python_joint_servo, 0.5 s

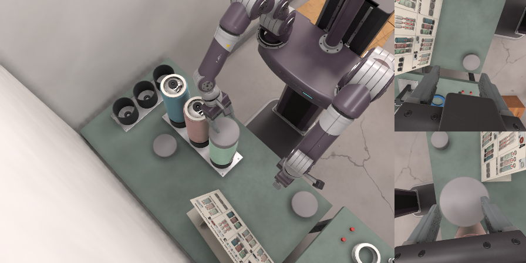R joints -2 27 10 105 -143 -44 -116, 454 -87 449, 0 42 -91, 100 0 0, 72. L joints 3 20 20 97 0 43 -94, 456 207 449, 0 1 -100, -100 1 0, 72. Torso joints 800. Base. Camera 812 195 1574, -22 -27 -94, -71 70 -4
right.servo_j([-0.036, 0.467, 0.173, 1.830, -2.496, -0.766, -2.027])
right.gripper.move(0.072)
left.servo_j([0.061, 0.348, 0.343, 1.695, -0.001, 0.756, -1.641])
left.gripper.move(0.072)
torso.move(0.800)
base.move(0.000, 0.000, 0.000)

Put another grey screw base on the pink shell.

right.servo_j([-0.035, 0.470, 0.172, 1.827, -2.497, -0.766, -2.026])
left.servo_j([0.060, 0.351, 0.343, 1.692, 0.000, 0.757, -1.641])
base.move(-0.051, 0.115, -0.001)
